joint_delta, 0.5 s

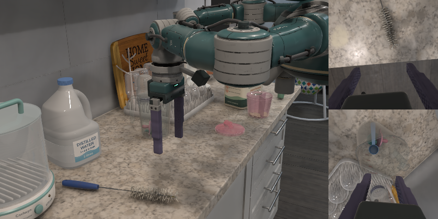R joints 90 9 -94 62 66 -74 -67, 523 -68 209, 47 -8 -88, 73 58 35, 42. L joints 75 83 -74 119 89 -92 36, 268 323 193, 0 0 -100, 0 -100 0, 80. Torso joints 711. Camera -91 930 520, 49 -80 -34, -86 -51 -3

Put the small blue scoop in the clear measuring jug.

R557661555721525398522500 L499500502500500498500500
